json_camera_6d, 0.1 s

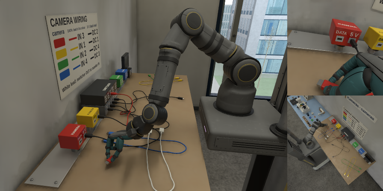R -111 210 663, -30 95 1, -78 -25 57, 2, tips 13 29 104, 13 49 106, 6 38 53. Base. Camera 495, 1 -91 -41
{"arm": {"position": [-0.111, 0.210, 0.663], "rotation": [-0.548, -0.164, -0.820, -0.781, -0.252, 0.572], "gripper": 0.002, "thumb": [0.013, 0.029, 0.104], "index": [0.013, 0.049, 0.106], "middle": [0.006, 0.038, 0.053]}, "base": [0.000, 0.000, 0.000]}

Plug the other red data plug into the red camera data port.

{"arm": {"position": [-0.117, 0.202, 0.667], "rotation": [-0.689, -0.181, -0.702, -0.637, -0.312, 0.705], "gripper": 0.000, "thumb": [0.015, 0.042, 0.100], "index": [0.015, 0.037, 0.101], "middle": [0.006, 0.038, 0.053]}, "base": [0.000, 0.000, 0.000]}
